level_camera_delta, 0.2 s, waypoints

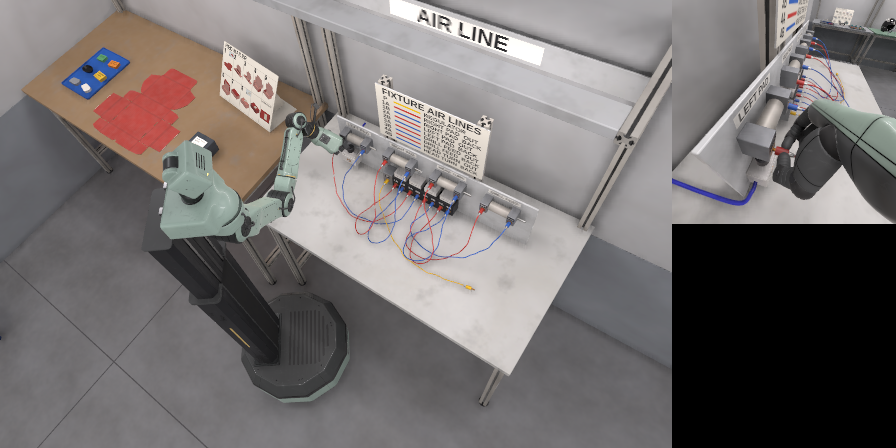R -242 1739 1413, 20 89 41, 77 12 -63, 0, tips 22 42 128, 24 67 131, 8 54 75, -13 52 67. Base. Camera 1925, -13 86 50, 99 15 0

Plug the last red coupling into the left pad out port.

R504499505500500500500t504523486i505478485m500500500r500499500 B500500500
